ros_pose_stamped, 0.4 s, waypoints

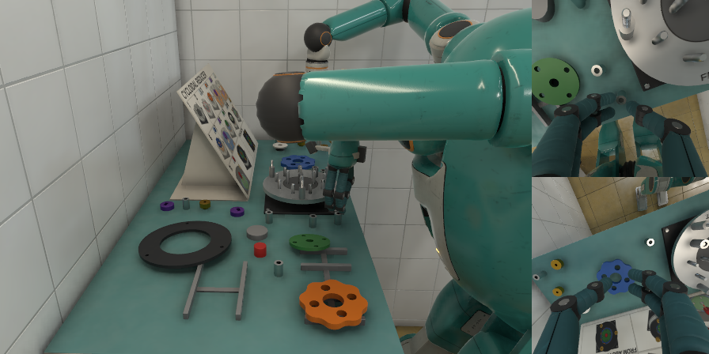R 351 -395 123, 0 0 -100, 19 98 0, 21, tips 0 -20 146, 12 19 147, -12 18 147. L 283 -78 47, 3 7 -100, -36 -93 -7, 14, tips 0 16 143, 12 -15 145, -12 -15 145. Base. Camera 325 733 452, 13 -91 -39, -99 -14 0
right_pose: {position: {x: 0.3510, y: -0.3953, z: 0.1226}, orientation: {x: 0.093, y: 0.996, z: 0.001, w: 0.002}}
right_gripper: {position: 0.0214}
right_thumb: {thumb_x: 0.0000, thumb_y: -0.0200, thumb_z: 0.1458}
right_index: {index_x: 0.0115, index_y: 0.0186, index_z: 0.1470}
right_middle: {middle_x: -0.0115, middle_y: 0.0184, middle_z: 0.1470}
left_pose: {position: {x: 0.2826, y: -0.0782, z: 0.0467}, orientation: {x: -0.983, y: 0.181, z: -0.008, w: 0.036}}
left_gripper: {position: 0.0139}
left_thumb: {thumb_x: 0.0000, thumb_y: 0.0164, thumb_z: 0.1433}
left_index: {index_x: 0.0115, index_y: -0.0145, index_z: 0.1449}
left_middle: {middle_x: -0.0115, middle_y: -0.0145, middle_z: 0.1449}
base: {forward: 0.0000, left: 0.0000, turn_left: 0.000}

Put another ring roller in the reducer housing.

right_gripper: {position: 0.0209}
right_thumb: {thumb_x: 0.0000, thumb_y: -0.0199, thumb_z: 0.1459}
right_index: {index_x: 0.0115, index_y: 0.0185, index_z: 0.1470}
right_middle: {middle_x: -0.0115, middle_y: 0.0183, middle_z: 0.1472}
left_pose: {position: {x: 0.2818, y: -0.0792, z: 0.0387}, orientation: {x: -0.983, y: 0.181, z: -0.008, w: 0.036}}
left_gripper: {position: 0.0224}
left_thumb: {thumb_x: 0.0000, thumb_y: 0.0207, thumb_z: 0.1455}
left_index: {index_x: 0.0115, index_y: -0.0192, index_z: 0.1470}
left_middle: {middle_x: -0.0115, middle_y: -0.0192, middle_z: 0.1470}
base: {forward: -0.0002, left: -0.0002, turn_left: 0.000}
